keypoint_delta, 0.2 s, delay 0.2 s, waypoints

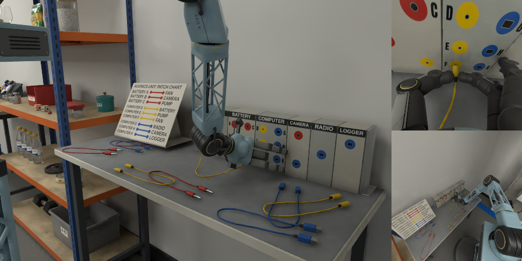R 220 358 1053, 68 42 61, 70 -11 -70, 5, tips 0 -17 159, 30 94 177, 0 12 161, -30 94 177. Base. Camera 412, 0 24 97, 100 1 0

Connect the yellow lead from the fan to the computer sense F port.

R503522495506451516500452525t500521485i500500500m500468475r500499500 B500500500
